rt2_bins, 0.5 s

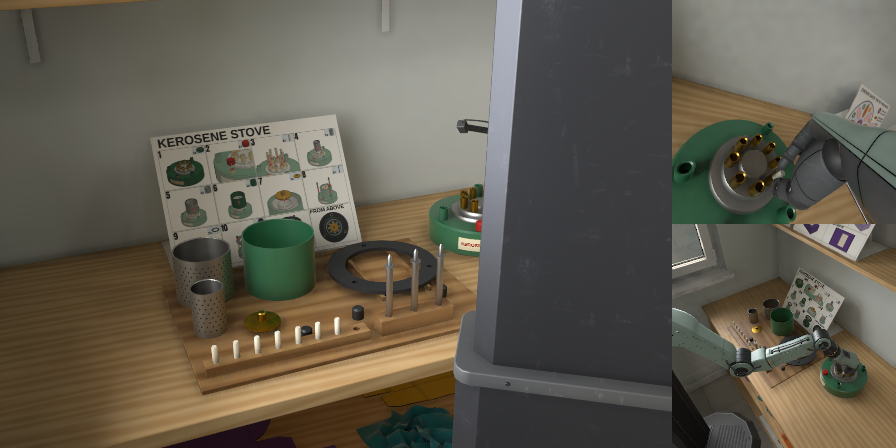R 770 115 123, 1 0 -100, 100 -3 1, 6, tips 19 38 148, 21 74 150, 8 53 78, -14 50 72. Base. Camera -787 89 721, 88 23 -41, 24 -97 -2

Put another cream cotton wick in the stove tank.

0 99 152 154 128 127 141 242 128 128 128 128 129 128 128 126 133 128 126 132 128 128 128
